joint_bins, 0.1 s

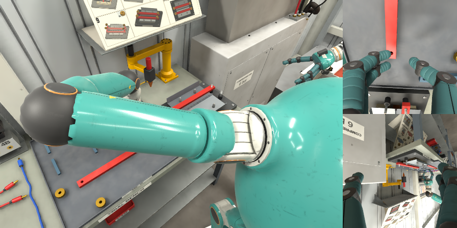R joints 13 58 27 119 110 -80 -138, 397 -284 151, 26 79 -56, -95 31 0, 126, tips 0 -75 146, 12 74 147, -12 74 147. L joints 49 118 -47 128 -79 61 53, 330 416 73, -2 -1 -100, 93 36 -3, 31, tips 0 25 145, 12 -24 147, -12 -24 147. Torso joints 413. Base. Camera -146 431 683, 64 -20 -74, -29 -96 0

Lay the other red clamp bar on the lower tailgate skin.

128 128 128 128 128 128 128 255 128 128 128 128 128 128 128 128 128 136 134 110 127 130 120 117 63 128 128 128 128 128 128 128 128 128 128 128 128 128
